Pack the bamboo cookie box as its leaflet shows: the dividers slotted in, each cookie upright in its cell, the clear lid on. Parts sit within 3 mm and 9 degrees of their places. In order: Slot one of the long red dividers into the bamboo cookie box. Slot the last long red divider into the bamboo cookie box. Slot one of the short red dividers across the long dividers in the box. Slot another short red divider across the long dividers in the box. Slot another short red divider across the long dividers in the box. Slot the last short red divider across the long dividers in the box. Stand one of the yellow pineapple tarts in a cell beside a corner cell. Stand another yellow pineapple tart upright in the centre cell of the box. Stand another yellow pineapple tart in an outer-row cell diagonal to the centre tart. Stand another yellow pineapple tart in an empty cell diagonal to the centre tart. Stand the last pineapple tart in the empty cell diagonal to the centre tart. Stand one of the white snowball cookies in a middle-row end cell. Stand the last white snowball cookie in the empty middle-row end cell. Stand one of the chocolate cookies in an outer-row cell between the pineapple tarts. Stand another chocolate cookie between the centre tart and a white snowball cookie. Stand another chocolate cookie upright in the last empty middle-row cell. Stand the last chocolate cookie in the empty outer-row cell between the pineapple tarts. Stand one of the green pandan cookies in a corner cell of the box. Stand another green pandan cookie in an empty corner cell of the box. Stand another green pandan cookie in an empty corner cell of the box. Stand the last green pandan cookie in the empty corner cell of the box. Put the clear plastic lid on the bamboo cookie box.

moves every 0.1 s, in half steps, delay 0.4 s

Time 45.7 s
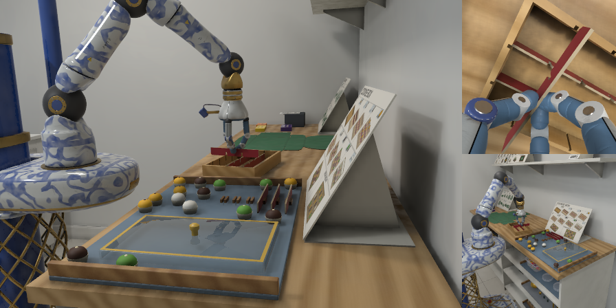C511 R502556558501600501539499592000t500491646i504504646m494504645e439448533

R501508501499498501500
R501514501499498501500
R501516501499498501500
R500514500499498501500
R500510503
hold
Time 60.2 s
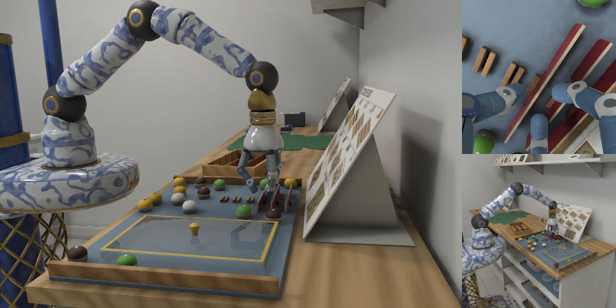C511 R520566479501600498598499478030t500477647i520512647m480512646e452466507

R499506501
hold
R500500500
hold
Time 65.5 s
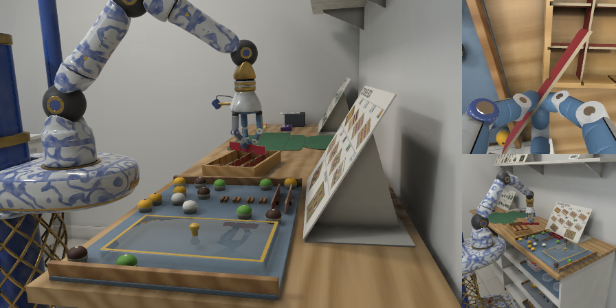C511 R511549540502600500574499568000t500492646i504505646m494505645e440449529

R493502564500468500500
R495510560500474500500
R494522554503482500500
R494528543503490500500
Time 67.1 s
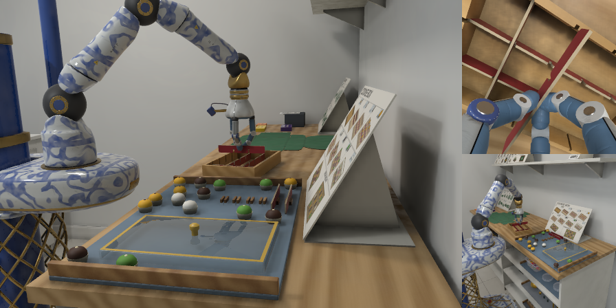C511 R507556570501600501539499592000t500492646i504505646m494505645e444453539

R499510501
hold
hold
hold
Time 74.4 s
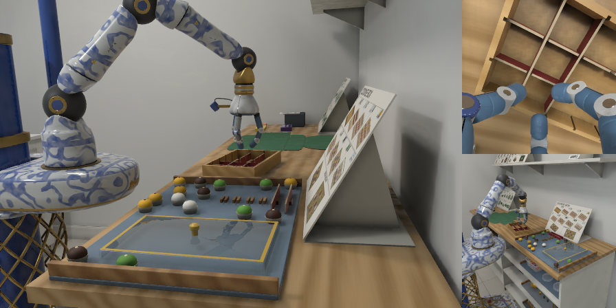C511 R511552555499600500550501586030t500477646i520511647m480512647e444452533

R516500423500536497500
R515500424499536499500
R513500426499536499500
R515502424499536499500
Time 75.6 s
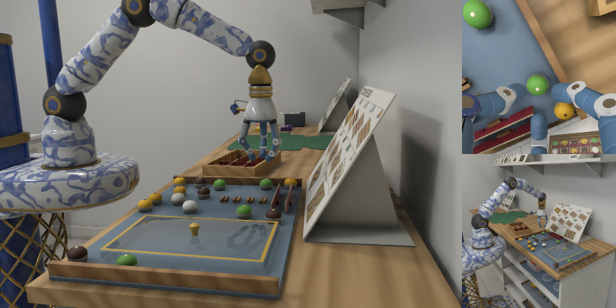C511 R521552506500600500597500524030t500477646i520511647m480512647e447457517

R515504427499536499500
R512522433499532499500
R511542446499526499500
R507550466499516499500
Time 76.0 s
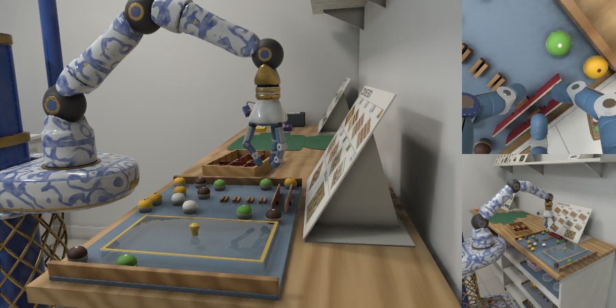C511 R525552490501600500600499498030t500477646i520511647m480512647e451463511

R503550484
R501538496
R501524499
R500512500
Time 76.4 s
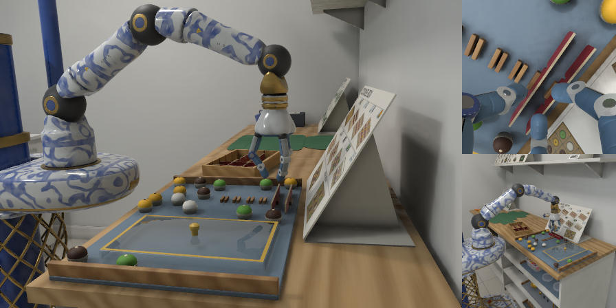C511 R527560478501600499598499479030t500477646i520511647m480512647e455470506

hold
hold
hold
R500502500500502500500
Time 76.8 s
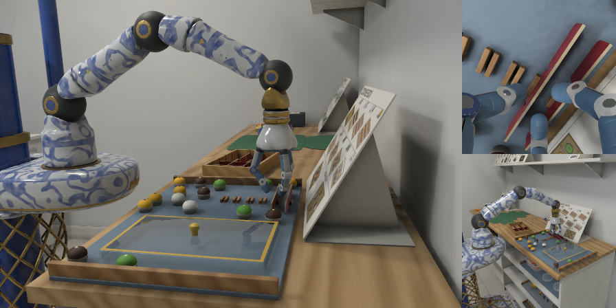C511 R528566478501600499598499479030t500477646i520511647m480512647e456473505

R500506503
R500512503
R500512500
R499508499
R499504499
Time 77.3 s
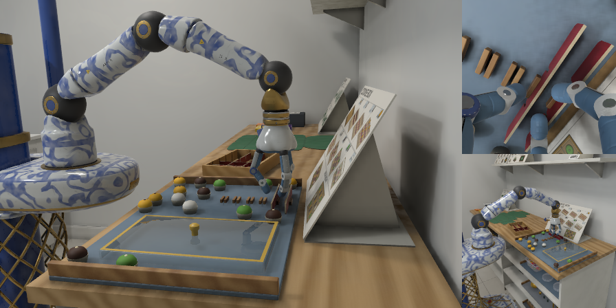C511 R528566478501600499598499478030t500477646i520511647m480512647e457473506

R499502501
hold
hold
hold
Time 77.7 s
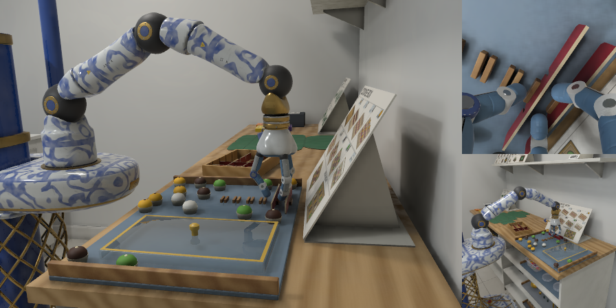C511 R528568478501600499598499478030t500477646i520511647m480512647e457474505

Rt500505500i495497500m504497500
hold
Rt500505500i495497500m504497500
Rt500505500i495497500m505498500
Rt500505500i495497500m505498500
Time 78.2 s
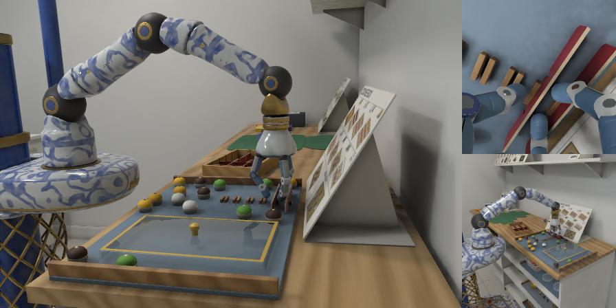C511 R527568478501600499598499478028t500478646i519511647m481511647e457474505

Rt500505500i495497500m505498500
Rt500505500i495497499m505497500
Rt500505500i495497499m505497500
Rt500505500i495497500m505497500
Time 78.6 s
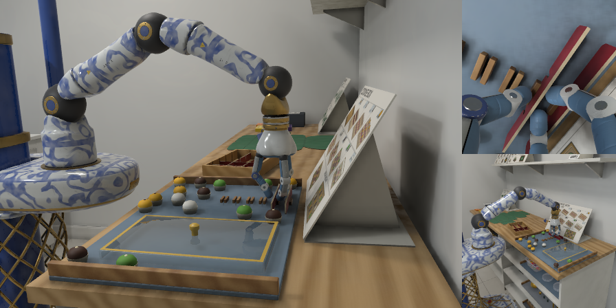C511 R527568478501600499598499478014t500485647i513507647m486508647e457474505

Rt500499500i500499500m505497500
Rt500501499i499499499m504497499
Rt500512494i487492491m512492491
R497500500t500522487i476486481m522486481
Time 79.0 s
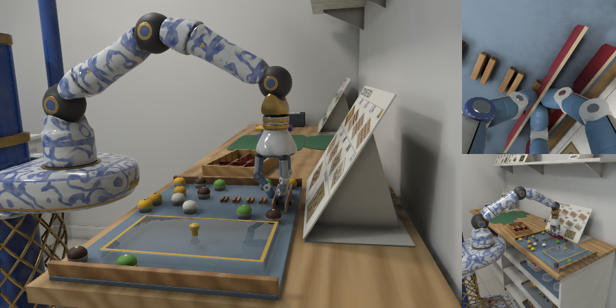C511 R527568478501600499598499478005t500489647i508505647m491506647e457474505

Rt500528482i469482473m528482473
R497500500i471482474
Rt500525483i471482474m528482474
hold
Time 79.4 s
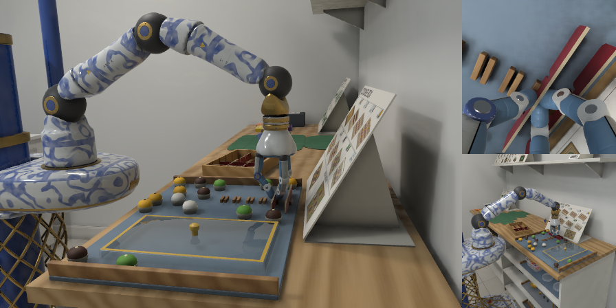C511 R527568478501600499598499478000t500491646i506504646m495504646e457473505

hold
R500492500
R500484500
R500470500
R499460504
R497452516
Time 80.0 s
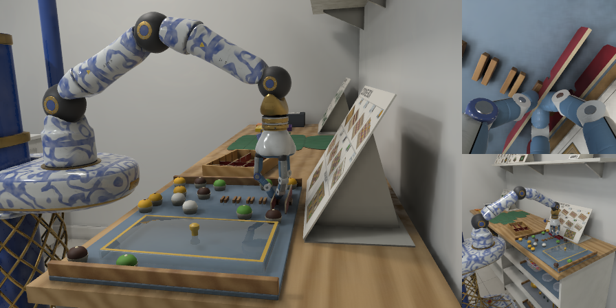C511 R527568478501600499598499478000t500492646i505505645m495505646e457473506

R496448531
R494446548500496500500
R492446566500490500500
R490462577501480501500
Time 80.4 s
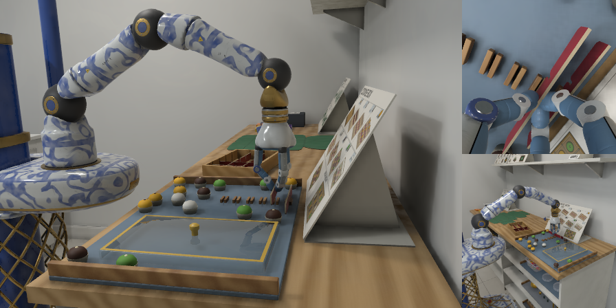C511 R527562479501600499598499478000t500492646i505505645m495504646e455469507

R490480583501470501500
R490492580500466500500
R491496578500464500500
R491500578501464501500
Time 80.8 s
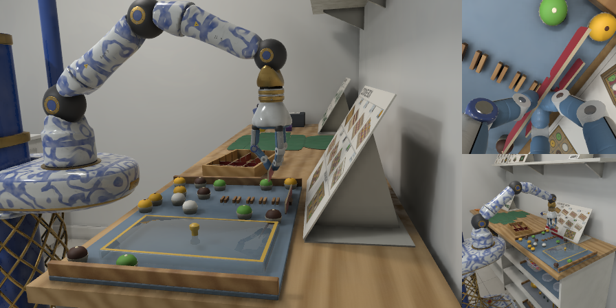C511 R526551490502600498599498483000t500492646i505504645m495504646e450461513

R491502578501464501500
R490502577500464500500
R487500580500464500500
R487498577501464501500
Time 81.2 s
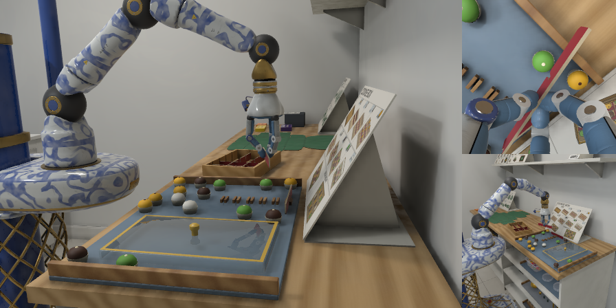C511 R523549507502600499600498508000t500492646i505504645m495504646e447456520

R490496577501464501500
R490498577500464500500
R491500578500464500500
R491498576501464501500
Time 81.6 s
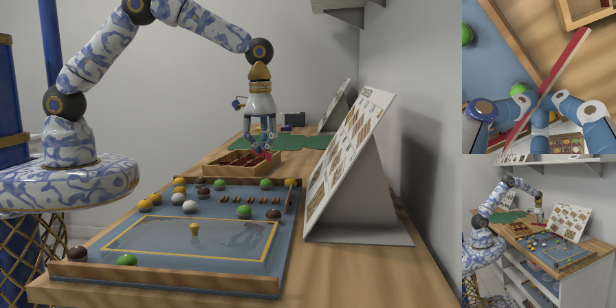C511 R521550524502600499594498534000t500492646i505504645m495504646e445454525

R490500574501464501500
R490500577500464500500
R488498578500464500500
R488498578500464500500
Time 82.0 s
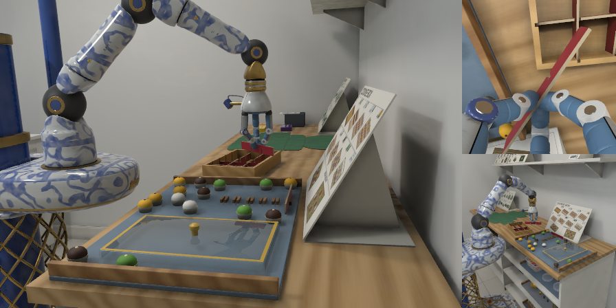C511 R519549540502600500582499557000t500492646i505504645m495504646e445453530

R490498577500464500500
R491498576501464499500
R491502573501468499500
R491512567500476500500
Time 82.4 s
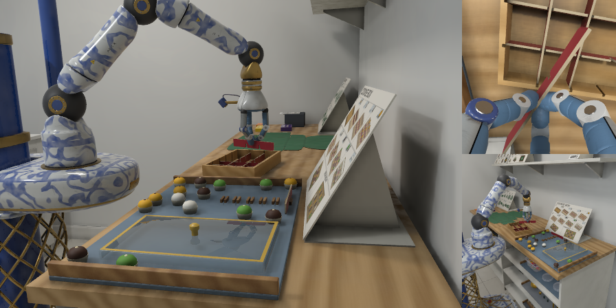C511 R516549557501600500564499577000t500492646i505504645m495504646e445453535

R492522560500484500500
R492526547501492501500
R493524534
R495520520
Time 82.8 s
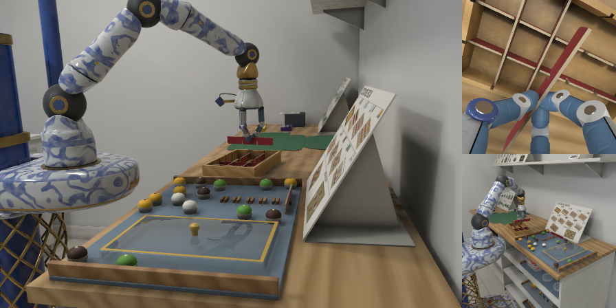C511 R514549572502600501544499590000t500492646i505504645m495504646e446455541

R498514514
hold
R499502501
hold
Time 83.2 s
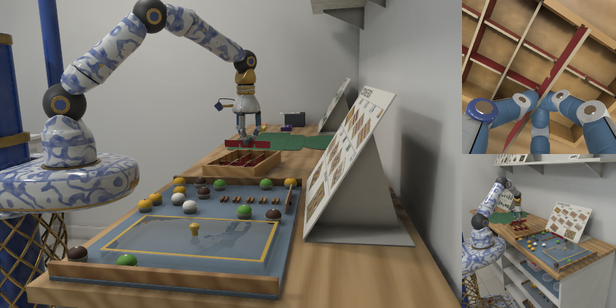C511 R513555581501600501539499592000t500492646i505504645m495504646e448458544

hold
R500502500499498499500
R500506500497498500500
R501514501
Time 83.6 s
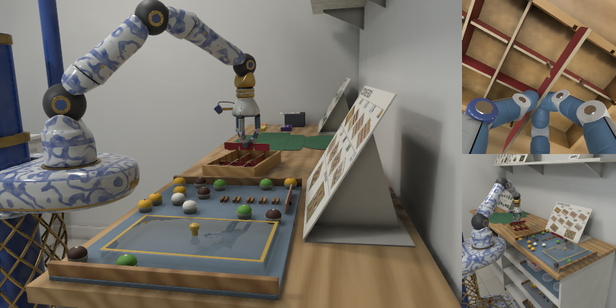C511 R512556583501600501539499592000t500492646i505504645m495504646e449459545

R501518501497500503500
R500514500
R500508500
R500504500
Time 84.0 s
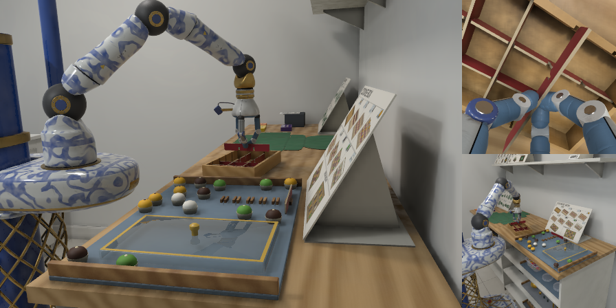C511 R512558583501600500538500592000t500492646i505504645m495504646e449460546

hold
hold
hold
R497500500
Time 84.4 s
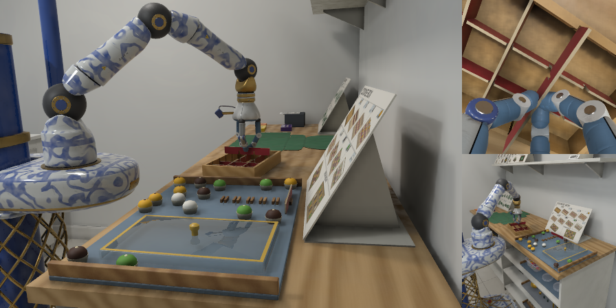C511 R513560583500600499538501592000t500492646i505504645m495504646e450461546

R497502500501502499500
R497502500
R500502500
R500502500501500501500
R500504500
R501504499
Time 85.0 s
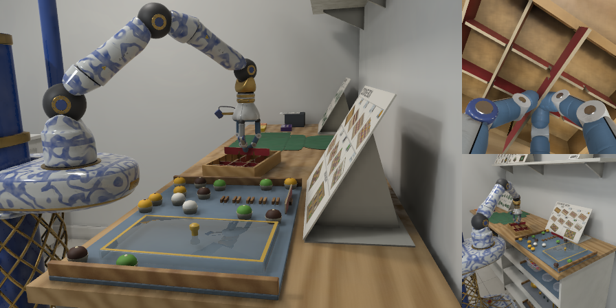C511 R512560583501600499539500592000t500492646i505504645m495504646e450461546

R500504500
R500504500
R500504500
hold
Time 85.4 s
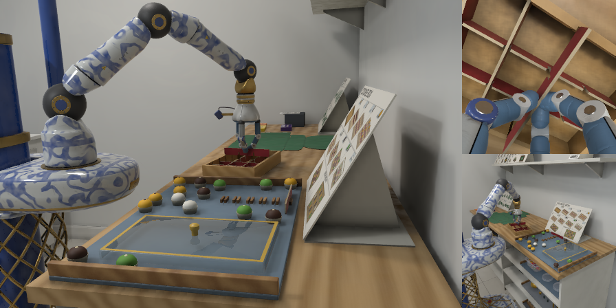C511 R512561583500600500539500592000t500492646i505504645m495504646e451461546

hold
R499500499
hold
hold
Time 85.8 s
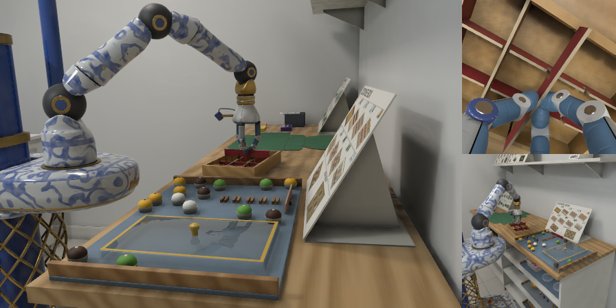C511 R512562583500600500539500592000t500492646i505504645m495504646e451462546

R500500500
R500504500
R500506500
R500508500
R499508499
R497510500
R500510500
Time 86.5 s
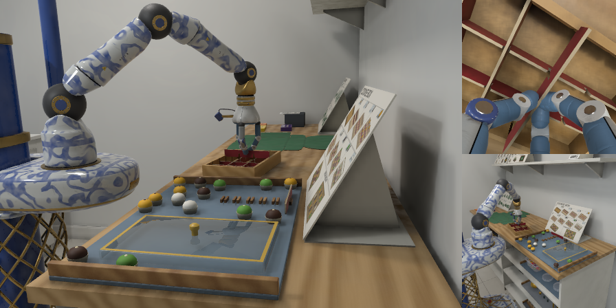C511 R512563583500600500539500592000t500492646i505504645m495504646e451462546

R500510500
R500510500
R497510500
R499510499
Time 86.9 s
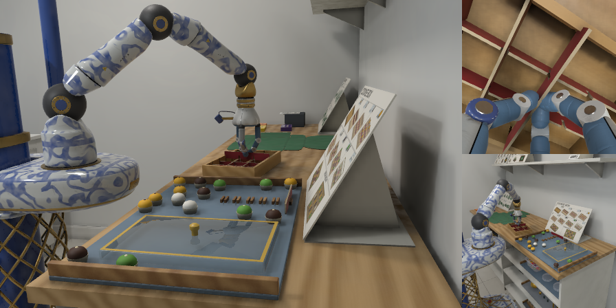C511 R512565583500600500539500592000t500492646i505504645m495504646e452463546

R500508500
R500508500
R500506500
R500506500
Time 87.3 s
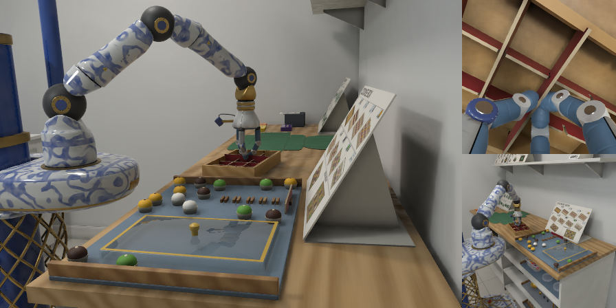C511 R512567583500600500539500592000t500492646i505504645m495504646e452463546

R500506500
R500504500
R500502500
R500502500
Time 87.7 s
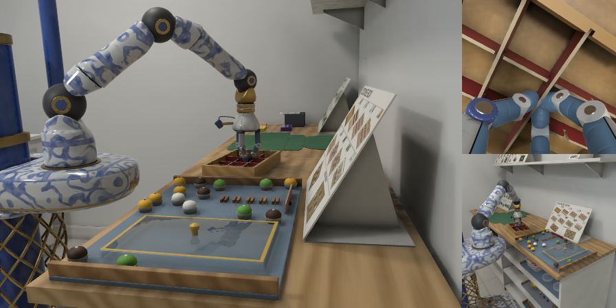C511 R512568583500600500539500592000t500492646i505504645m495504646e453464547

hold
hold
hold
Rt500513493i484490489m516490489
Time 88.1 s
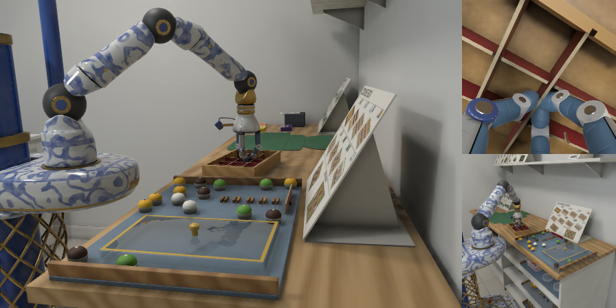C511 R512569583500600500539500592000t500492646i505504645m495504646e453465547

R501498499t500500499i499500500m501500500
Rt500499500i501500500m499500500
Rt500499500i501501500m499501500
Rt500499499i501500499m499500499
Rt500498499i502501499m498501499
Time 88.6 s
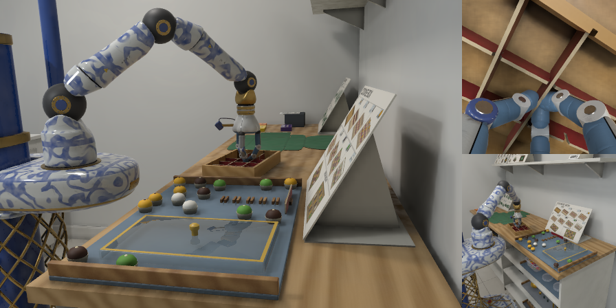C511 R512569583500600500539500592000t500491646i506505646m495505646e453465547

Rt500495500i505502500m495502500
Ri505502500m494502500
Ri505501501m494501501
Rm494501501
R500498500i505501502m493501502
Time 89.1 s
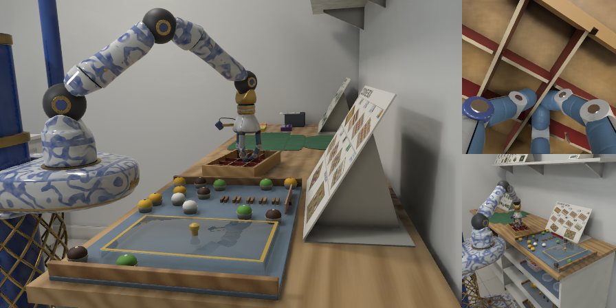C511 R512569583500600500539500592006t500488646i508507646m492507646e453465547

R499494501i506501502m493501502
R500490503m493501502
R500486503i505501502m494501502
R500482503
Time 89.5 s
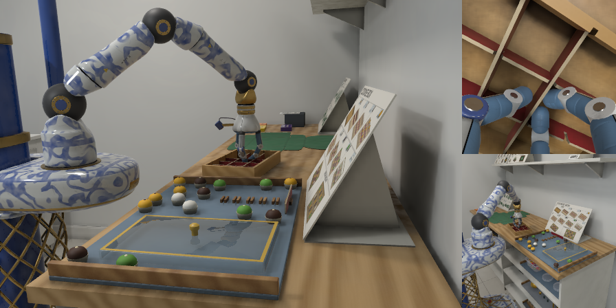C511 R512569583500600500539500592012t500484646i511508645m489507645e453464547

R501474501i499500500m501500500
R500472500m504500499
R499472499
R500478500i498499499
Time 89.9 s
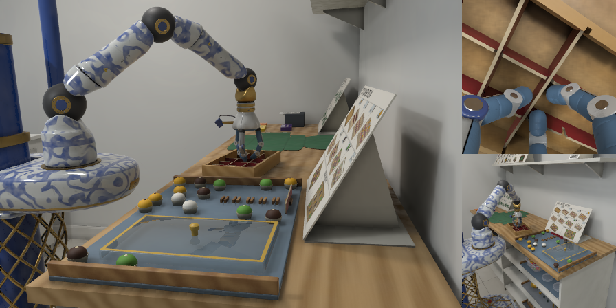C511 R512566583500600500539500592020t500484646i516509648m482508647e452463547

R500488500
hold
hold
R501492493t500494500i505503500m495503500
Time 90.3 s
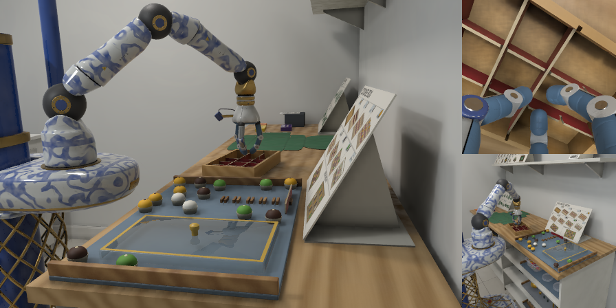C511 R512561583500600500539500592017t500484646i515508647m486508647e450461546

R502484486t500493500i506504500m494503500
R506474473
R511468461500504500500
R514466443500510500500
R516470428500518500500
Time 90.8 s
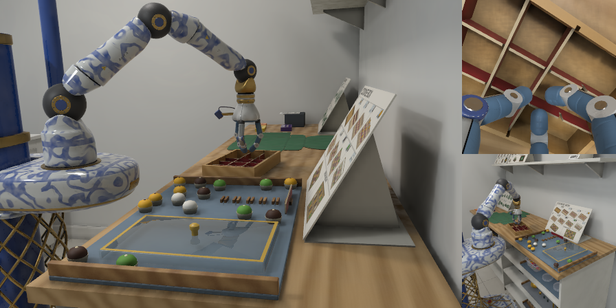C511 R512559582500600500539500592021t500481646i516509646m484509646e450460545

R517482418500526500500
R517496413500532500500
R518500406500536500500
R518500406500538500500
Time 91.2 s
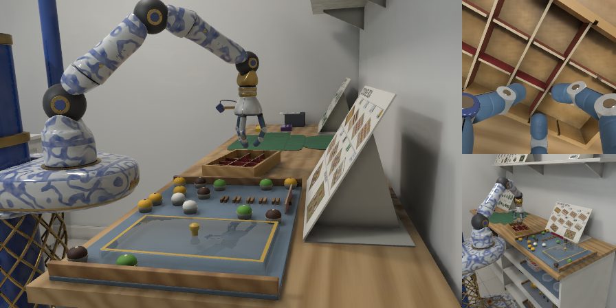C511 R515553573500600500543500590030t500477646i520512647m480511647e448457540

R520500410499538499500
R518502414499536499500
R517500416500536500500
R517500416500536500500
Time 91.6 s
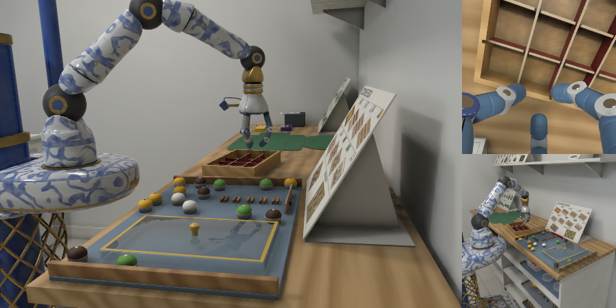C511 R519552554501600501563499577030t500477646i520512647m480511647e448456532

R517500413500536500500
R517502410500536500500
R518502408499538499500
R519502407499538499500
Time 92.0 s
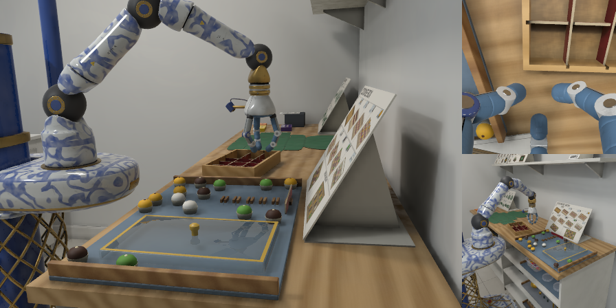C511 R523552536501600501582499558030t500477646i520512647m480511647e449457526

R518502408500536500500
R517500410500536500500
R518500408499536499500
R518502408499536499500
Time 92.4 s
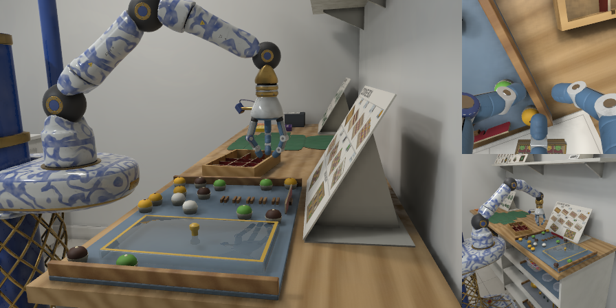C511 R527552517501600500594499534030t500477646i520512647m480511647e451460520

R518502408499536499500
R517504410499536499500
R514520421499532499500
R512538436499526499500
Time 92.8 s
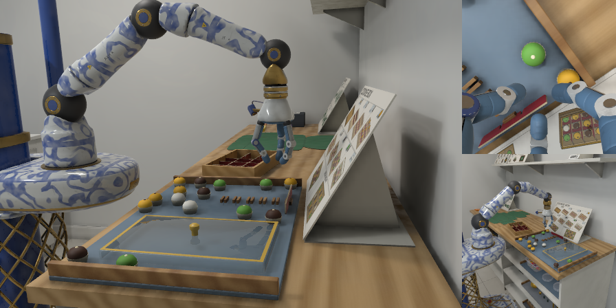C511 R531552497501600500600499508030t500477646i520512647m480511647e455467512

R509548460499514499500
R503548481499506499500
R501538496
R500524500
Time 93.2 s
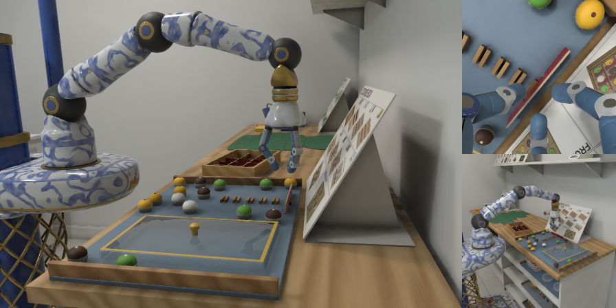C511 R534555480501600499599499483030t500477646i520512647m480511647e459477505

R499512501500500500500
hold
hold
hold
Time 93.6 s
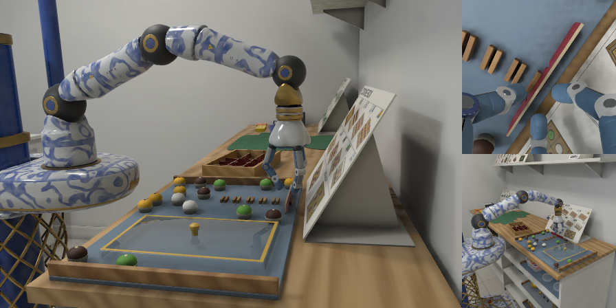C511 R535564476501600499598499478030t500477646i520512647m480511647e460481504

R501504501
R502510504
R502514504
R499512501
R499510499
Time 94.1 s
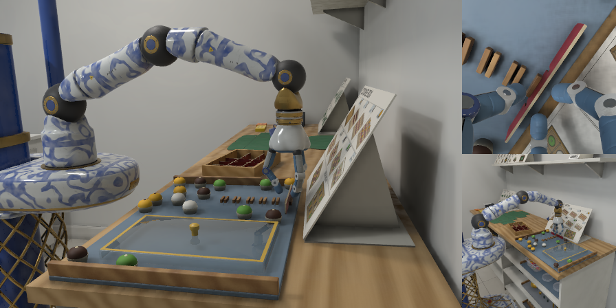C511 R535565476501600499598499478030t500477646i520512647m480511647e460482504

R500506500
hold
hold
hold
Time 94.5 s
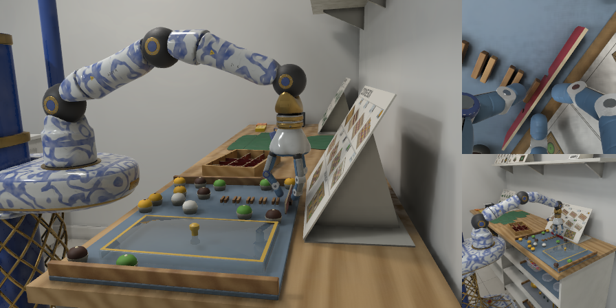C511 R535568476501600499598499478030t500477646i520512647m480511647e461482504

Rt500505500i496497500m504498500
hold
Rt500505500i496497500m504498500
Rt500505500i495497500m504497500
Rt500505500i495498500m504497500
